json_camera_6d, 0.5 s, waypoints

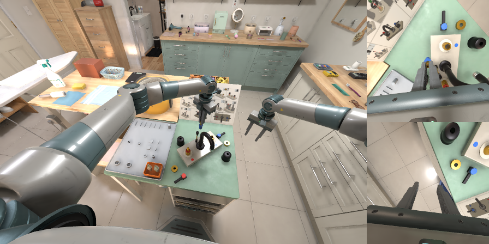R 418 86 804, 0 66 75, -73 -51 46, 54. L 114 -4 818, 0 67 74, 62 58 -52, 8. Base. Head 10 48. Camera 777, 0 -67 -75
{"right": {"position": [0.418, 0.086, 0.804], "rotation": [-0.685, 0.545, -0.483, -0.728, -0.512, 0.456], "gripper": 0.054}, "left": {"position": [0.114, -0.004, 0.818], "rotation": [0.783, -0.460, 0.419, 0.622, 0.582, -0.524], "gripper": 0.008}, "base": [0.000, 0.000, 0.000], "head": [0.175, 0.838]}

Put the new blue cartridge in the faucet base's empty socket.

{"right": {"position": [0.417, 0.086, 0.804], "rotation": [-0.685, 0.546, -0.482, -0.728, -0.511, 0.456], "gripper": 0.054}, "left": {"position": [0.190, 0.038, 0.796], "rotation": [0.840, -0.405, 0.361, 0.543, 0.627, -0.558], "gripper": 0.000}, "base": [0.000, 0.000, 0.000], "head": [0.175, 0.838]}
